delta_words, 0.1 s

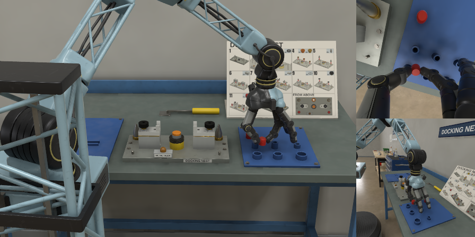R 262 690 1423, 0 100 0, 96 0 26, 16, tips 0 -20 175, 30 105 171, 0 19 177, -30 95 176. Base. Camera 750, 0 40 92, 100 1 0

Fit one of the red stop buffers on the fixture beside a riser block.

R left 52 up 5 near 7 cw 7 close 15t500528486i500495503m500456475r500500500 B500500500
